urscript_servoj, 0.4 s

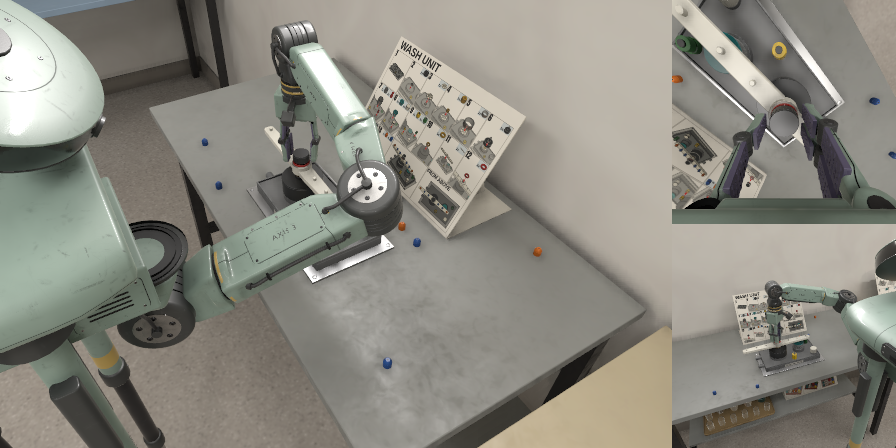R joints 17 106 -72 99 -71 105 -140, 613 275 150, 0 0 -100, -74 67 0, 45. Torso joints 616. Base. Camera 214 -572 824, 36 63 -69, 87 -50 0
servoj([0.2973, 1.8429, -1.2485, 1.7344, -1.2367, 1.8276, -2.4457])
rq_move(160)
set_torso([0.616])
set_base([0.000, 0.000, 0.0000])

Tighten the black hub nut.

servoj([0.2978, 1.8434, -1.2487, 1.7347, -1.2362, 1.8270, -2.4426])
rq_move(186)
